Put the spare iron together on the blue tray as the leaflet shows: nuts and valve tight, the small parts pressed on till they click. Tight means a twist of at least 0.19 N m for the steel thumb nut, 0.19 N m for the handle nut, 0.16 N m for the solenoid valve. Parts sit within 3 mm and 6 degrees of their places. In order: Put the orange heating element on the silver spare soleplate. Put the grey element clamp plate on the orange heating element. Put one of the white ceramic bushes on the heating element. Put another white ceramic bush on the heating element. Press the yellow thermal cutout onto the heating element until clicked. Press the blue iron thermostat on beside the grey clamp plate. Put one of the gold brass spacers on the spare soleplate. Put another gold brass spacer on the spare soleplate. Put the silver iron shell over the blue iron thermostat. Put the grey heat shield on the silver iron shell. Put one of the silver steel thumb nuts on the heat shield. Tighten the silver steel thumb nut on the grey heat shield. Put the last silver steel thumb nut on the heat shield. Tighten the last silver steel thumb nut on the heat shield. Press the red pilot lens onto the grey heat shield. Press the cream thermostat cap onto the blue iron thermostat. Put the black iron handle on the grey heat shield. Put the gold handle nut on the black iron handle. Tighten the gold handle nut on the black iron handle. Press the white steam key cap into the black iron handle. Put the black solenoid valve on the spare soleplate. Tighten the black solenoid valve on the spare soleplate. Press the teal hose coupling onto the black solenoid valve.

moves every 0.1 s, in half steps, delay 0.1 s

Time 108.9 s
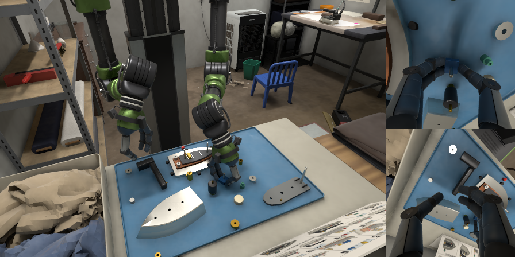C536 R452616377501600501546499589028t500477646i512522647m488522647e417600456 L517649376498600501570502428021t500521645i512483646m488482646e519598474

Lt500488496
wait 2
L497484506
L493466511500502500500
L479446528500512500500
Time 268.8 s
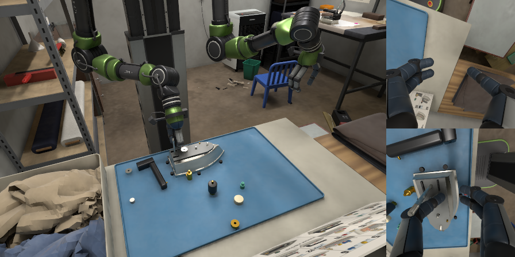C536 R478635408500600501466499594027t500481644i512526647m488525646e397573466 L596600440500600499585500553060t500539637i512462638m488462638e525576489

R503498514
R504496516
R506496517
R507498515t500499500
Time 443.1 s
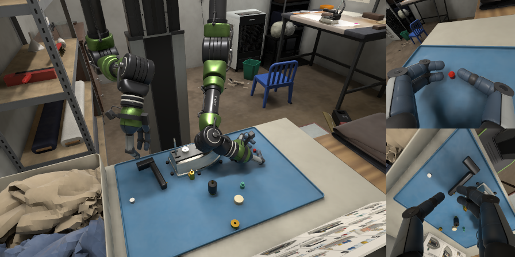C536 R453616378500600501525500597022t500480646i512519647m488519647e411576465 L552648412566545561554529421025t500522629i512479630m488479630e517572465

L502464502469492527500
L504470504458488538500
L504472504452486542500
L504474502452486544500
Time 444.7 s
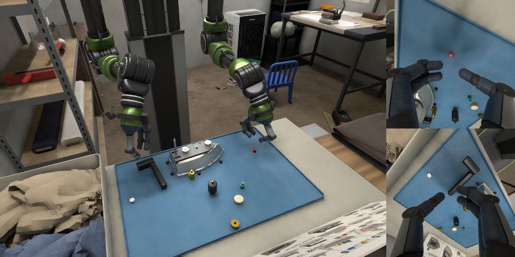C536 R453615378500600501525500597022t500480646i512519647m488519647e411576465 L550637410497600503560504420027t500523629i512479630m488479630e518576506

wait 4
Lt500502502i500498502m500498502
Lt500513512i500487511m500487511
Lt500532517i500468517m500468517
Lt500544514i500459514m500459514
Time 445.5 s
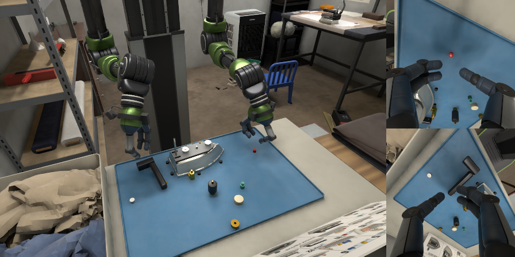C536 R453615378500600501525500597022t500480646i512519647m488519647e411576465 L550637410497600503560504420053t500536641i512466642m488466642e518576506

Lt500538505i500465506m500465506
Lm500480500
Lt500510498i500488498m500487498
hold
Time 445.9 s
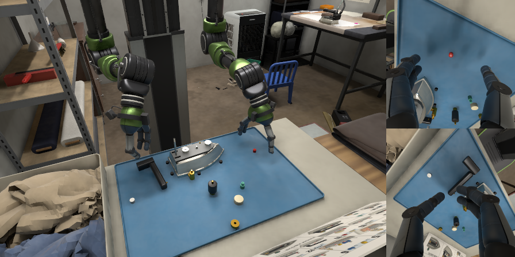C536 R453615378500600501525500597022t500480646i512519647m488519647e411576465 L550637410497600503560504420126t500574646i512431648m488430647e518576506

Lt500501500m500496499
Lt500491500i500508500m500509500
Lt500488500i500512500m500512500
Lt500489500i500511500m500511500
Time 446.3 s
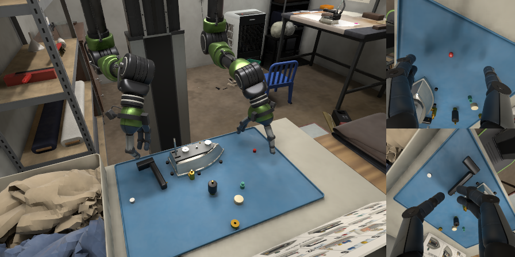C536 R453615378500600501525500597022t500480646i512519647m488519647e411576465 L550637410497600503560504420116t500568646i512435647m488435647e518576506

Lt500489499i500510499m500510499
Lt500489500i500511500m500511500
Lt500489500i500511500m500511500
Lt500488500i500512500m500512500
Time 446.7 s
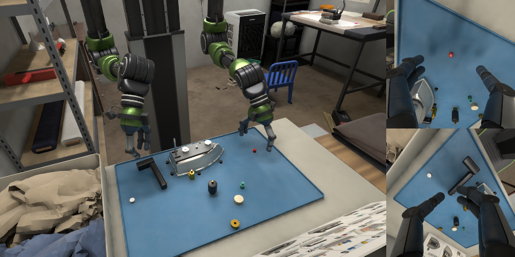C536 R453615378500600501525500597022t500480646i512519647m488519647e411576465 L550637410497600503560504420090t500554646i512448647m488447647e518576506

Lt500489500i500512500m500512500
Lt500489500i500512500m500512500
Lt500488500i500512500m500512500
Lt500488500i500512500m500512500
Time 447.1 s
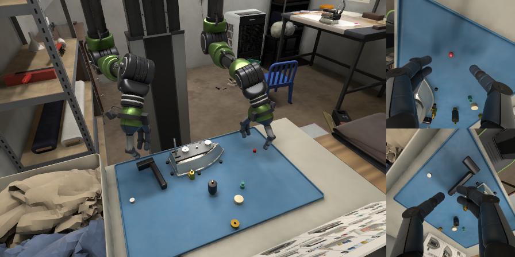C536 R453615378500600501525500597022t500480646i512519647m488519647e411576465 L550637410497600503560504420066t500543646i512460647m488460647e518576506

Lt500488500i500512500m500512500
Lt500488500i500512500m500512500
Lt500488500i500511500m500511500
Lt500496499i500503499m500503499
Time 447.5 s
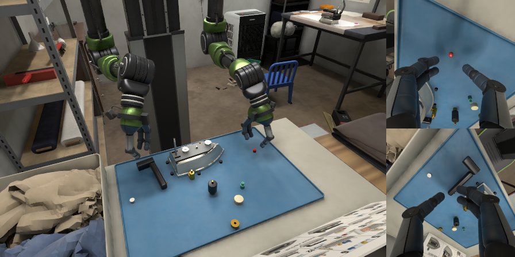C536 R453615378500600501525500597022t500480646i512519647m488519647e411576465 L550637410497600503560504420037t500528646i512474647m488474647e518576506

Lt500497500i500503500m500503500
Lt500497499i500502499m500502499
Lt500493498i500505499m500505499
Lt500499500i500501500m500501500
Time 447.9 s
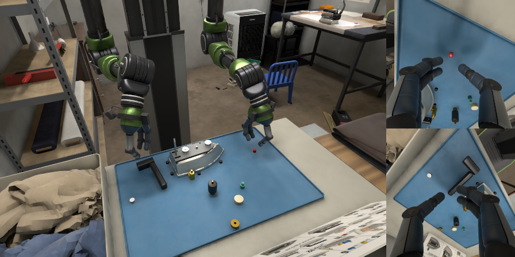C536 R453615378500600501525500597022t500480646i512519647m488519647e411576465 L550637410497600503560504420023t500520644i512480646m488479646e518576506

Lt500497500i500502500m500502500
Lt500501501i500499501m500499501
Lt500497499i500503499m500503499
Lt500502500i500500501m500500501
hold
Lt500502501i500499501m500499501
hold
L500510502t500496501i500504500m500504500
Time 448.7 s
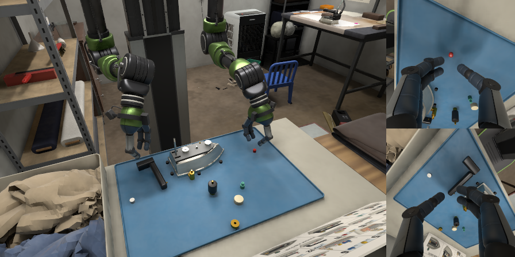C536 R453615378500600501525500597022t500480646i512519647m488519647e411576465 L550637410497600503560504420024t500521645i512480647m488480647e518576506

L500532502t500498499i500503499m500503499
L500544502t500495498i500506498m500506498
L500538502t500498499i500502499m500502499
L500522502t500496499i500503499m500503499
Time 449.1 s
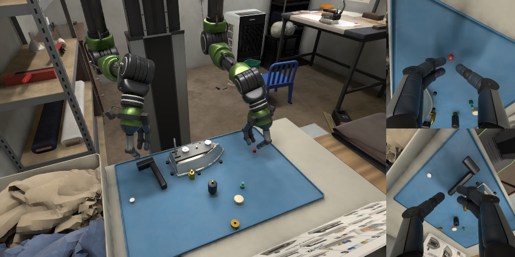C536 R453615378500600501525500597022t500480646i512519647m488519647e411576465 L550643410497600503560504420016t500517644i512484646m488484646e518576506

Lt500495499i500503499m500503499
L498502502
Lt500502501i500498501m500498501
Lt500504502
hold
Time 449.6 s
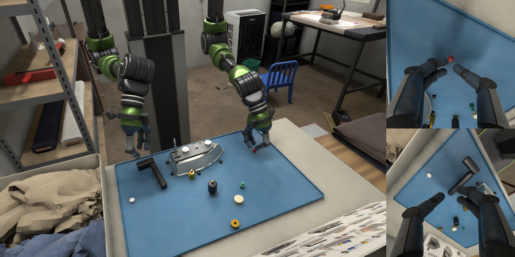C536 R453615378500600501525500597022t500480646i512519647m488519647e411576465 L550644410497600503560504420014t500516644i512485646m488485646e518576506

Lm500499501
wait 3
L502508502
L504518502
L504524502
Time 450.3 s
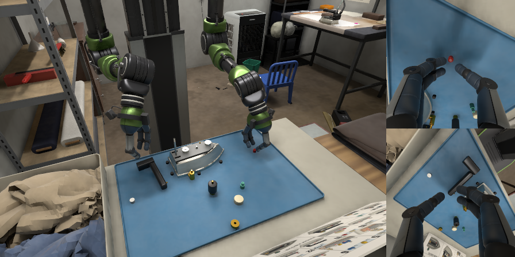C536 R453615378500600501525500597022t500480646i512519647m488519647e411576465 L550645410497600503560504420016t500517645i512484646m488483647e518576505

L502522502
L500516502
L498510500
hold
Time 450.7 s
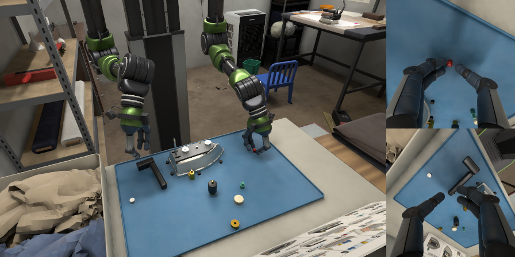C536 R453615378500600501525500597022t500480646i512519647m488519647e411576465 L550649410497600503560504420016t500517645i512484646m488483647e519576505

hold
L500500502
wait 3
Lt500496500i500503500m500505500
Li500504500
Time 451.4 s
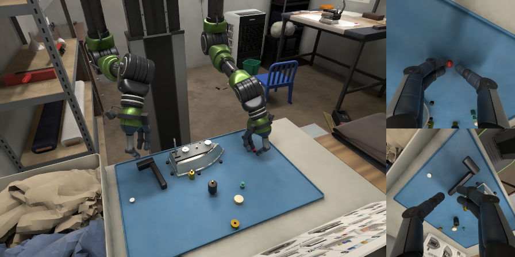C536 R453615378500600501525500597022t500480646i512519647m488519647e411576465 L550649410497600503560504420015t500517645i512484646m488484647e519576505

Lt500495500m500506500
Lt500495500i500504500m500506500
Lt500495500i500504500m500506500
Lt500495500i500504500m500506500
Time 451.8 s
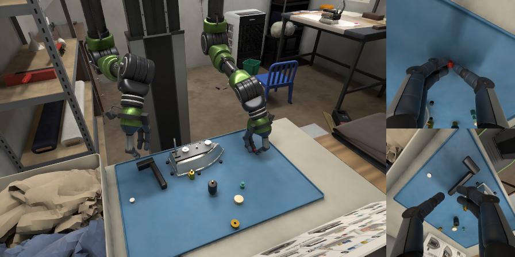C536 R453615378500600501525500597022t500480646i512519647m488519647e411576465 L550649410497600503560504420005t500512646i512488647m488491647e519576505

Lt500498499i500501499m500502499
Lt500494497i500505498m500503498
Lt500491495i500508496m500505496
Lt500491495i500509496m500505497
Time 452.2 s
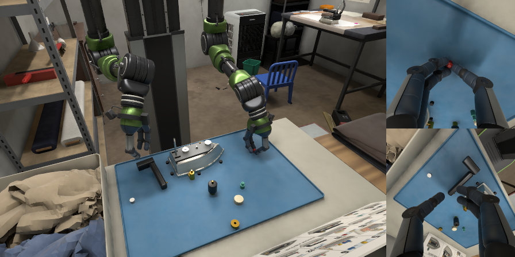C536 R453615378500600501525500597022t500480646i512519647m488519647e411576465 L550649410497600503560504420000t500509644i512488647m488497644e519576505

Lt500493498i500509497m500503499
Lt500498500i500507498m500499501
Lt500499500m500498501
hold
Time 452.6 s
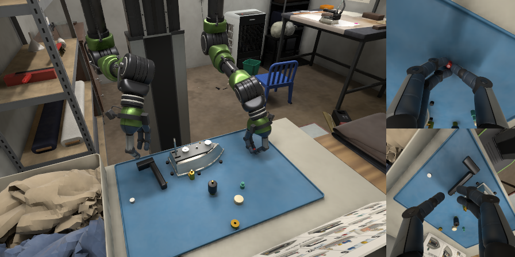C536 R453615378500600501525500597022t500480646i512519647m488519647e411576465 L550649410497600503560504420000t500510645i512488647m488497645e519576505

hold
L496482504i500505498
L489464505
L465444505500504500500
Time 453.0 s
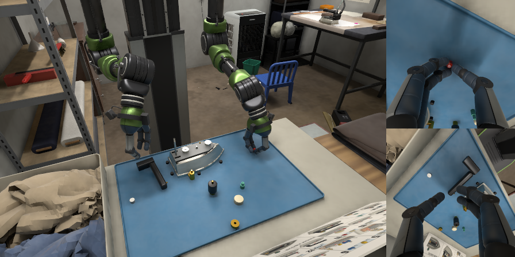C536 R453615378500600501525500597022t500480646i512519647m488519647e411576465 L550647410497600503560504420001t500510645i512488647m488496645e518576506

L440434502500508500500
L412436500502512500500
L394446498502514500500t500496499i500506498m500501500
L386454499502516500500t500495498i500507497
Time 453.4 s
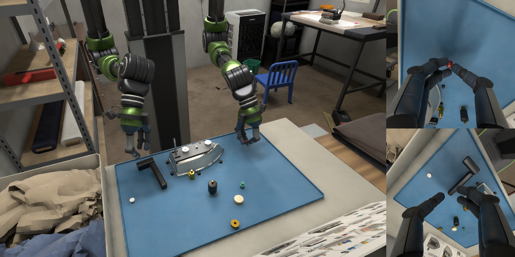C536 R453615378500600500525500597022t500480646i512519647m488519647e411576465 L537636410498600503555504417001t500510645i512488647m488496645e521575509

L384458499502516500500t500494498i500508497m500502499
L386458499502516500500t500493497i500509496m500503499
L386458497502516500500t500493497i500510496
L388462498504516500500t500493497m500503499
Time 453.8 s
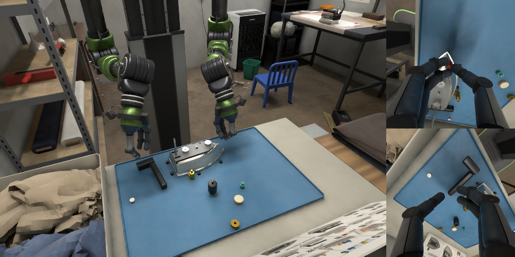C536 R453615378500600501525500597022t500480646i512519647m488519647e411576465 L514628410500600505546504411000t500509645i512488647m488498644e525575508

L392472496504516500500i500511496
L410502494502514500500t500493497i500511495
L432532494502512500500m500502499
L462540496
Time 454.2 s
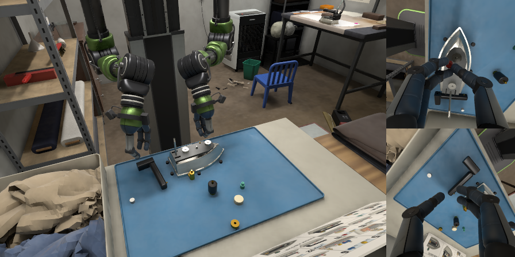C536 R453615378500600501525500597022t500480646i512519647m488519647e411576465 L499629408501600506539505408000t500509645i512488646m488499644e526576502

L482530498t500494498i500510496
L496516502t500493497i500511496
Lt500496499i500509497m500499500
Lt500498500i500507498m500498501
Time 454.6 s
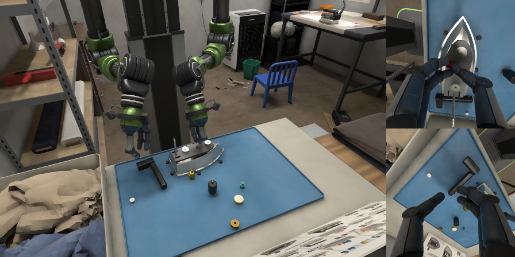C536 R453615378500600501525500597022t500480646i512519647m488519647e411576465 L498632408500600507538506408000t500509645i512488647m488498644e525576501

hold
hold
Li500506497
hold
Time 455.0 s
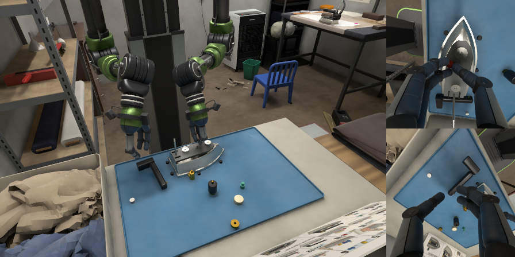C536 R453615378500600501525500597022t500480646i512519647m488519647e411576465 L498632408500600507538506408000t500511646i512489647m488497645e525576501

hold
L498502502502500500500
L496506504504500500500
L496508504
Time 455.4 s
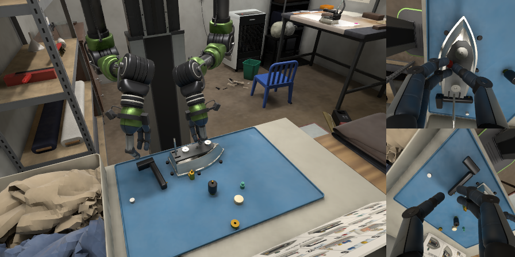C536 R453615378500600501525500597022t500480646i512519647m488519647e411576465 L498633408500600508538507408000t500511646i512489646m488497645e525576500

hold
L498502502
hold
hold
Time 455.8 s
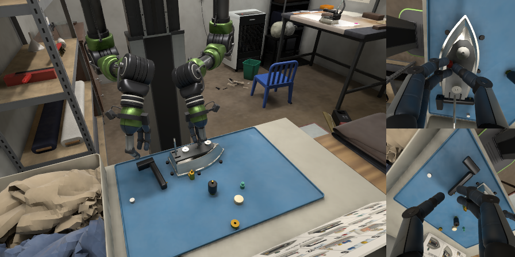C536 R453615378500600501525500597022t500480646i512519647m488519647e411576465 L497633408500600508538508408000t500511646i512489646m488497645e525576500

hold
L500502502500500502500
L502504504
hold
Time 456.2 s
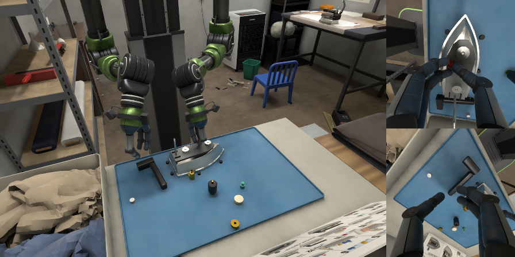C536 R453615378500600501525500597022t500480646i512519647m488519647e411576465 L497634408499600508538508408000t500511646i512489646m488497645e525576500

L502502504500500502500
L500500502
hold
hold
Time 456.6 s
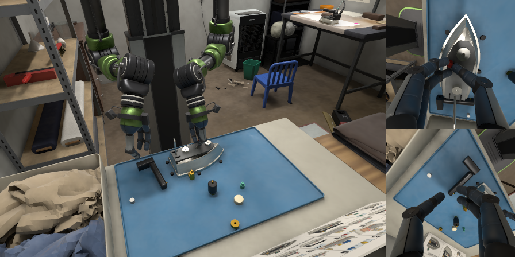C536 R453615378500600501525500597022t500480646i512519647m488519647e411576465 L498634409499600508538508408000t500511646i512489646m488497645e525576500

L500500502502500502500
L502500500
hold
L500502500
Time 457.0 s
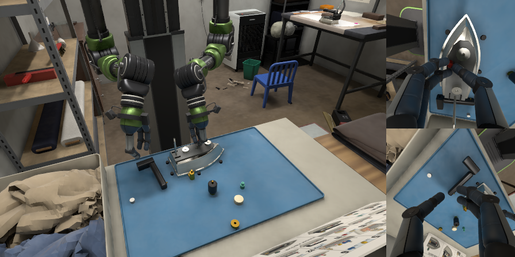C536 R453615378500600501525500597022t500480646i512519647m488519647e411576465 L498634409498600509538510408000t500511646i512489646m488497645e525576500

L500502502
hold
Lt500496498i500502500
Lt500496498m500501500
